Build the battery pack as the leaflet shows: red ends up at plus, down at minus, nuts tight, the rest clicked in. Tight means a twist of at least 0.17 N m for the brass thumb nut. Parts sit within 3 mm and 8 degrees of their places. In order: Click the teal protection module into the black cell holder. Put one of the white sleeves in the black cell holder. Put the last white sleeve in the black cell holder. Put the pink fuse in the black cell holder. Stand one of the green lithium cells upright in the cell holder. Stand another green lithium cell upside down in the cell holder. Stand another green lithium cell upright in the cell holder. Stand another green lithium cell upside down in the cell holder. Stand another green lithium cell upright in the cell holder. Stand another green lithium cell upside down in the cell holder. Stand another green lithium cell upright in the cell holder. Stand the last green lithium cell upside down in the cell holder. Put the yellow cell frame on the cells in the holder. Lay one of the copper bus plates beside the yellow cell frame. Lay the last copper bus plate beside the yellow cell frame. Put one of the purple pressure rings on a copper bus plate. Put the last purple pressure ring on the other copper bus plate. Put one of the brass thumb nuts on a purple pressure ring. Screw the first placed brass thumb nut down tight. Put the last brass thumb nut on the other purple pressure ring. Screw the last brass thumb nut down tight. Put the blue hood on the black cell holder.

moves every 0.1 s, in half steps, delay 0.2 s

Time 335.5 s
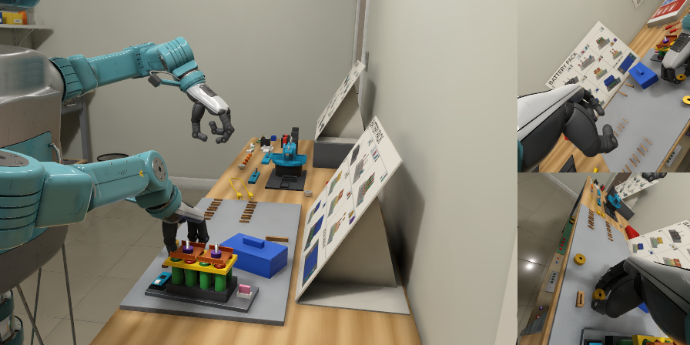C515 R466602454500600500561500579017t515531624i524563625m507562625e430541366 L473559514500600500408499539012t518472607i518434608m506456574e416517588

R502444496500498502500
R504426486500490502500m500495498
R506420472500478500500
R509430462500468500500
R511446456500466500500
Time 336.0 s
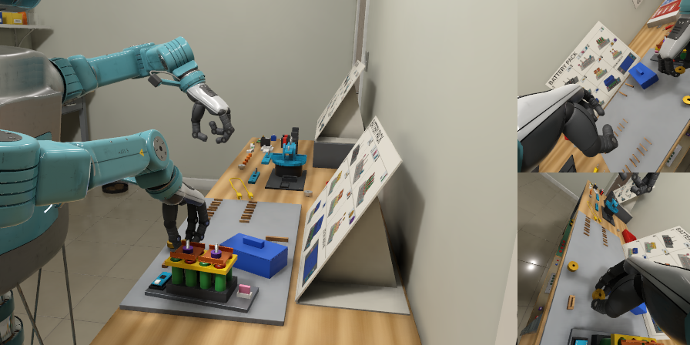C515 R467593454500600500560500580016t515530624i524563625m506561625e431533365 L473559514500600500408499539012t518472607i518434608m506456574e417517588

R513460456500464502500
R511472456500464502500
R511478456500464500500
R511484456500464500500e492502490
R511488456500464500500
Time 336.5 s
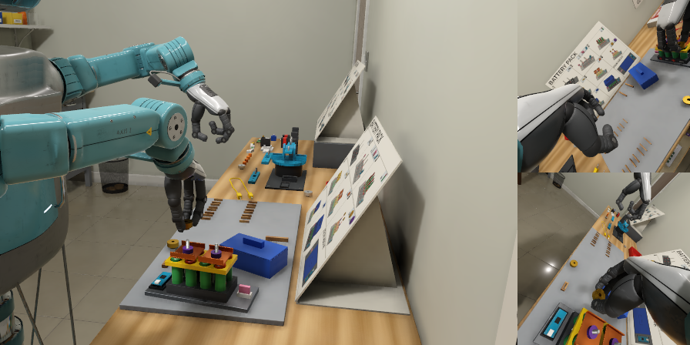C515 R469578442500600500532500595016t515530624i524563625m506561625e426528358 L473559514500600500408499539012t518472607i518434608m506456574e416517588

R511492456500464500500
R508496466500472500500
R504498484500486500500
hold
hold
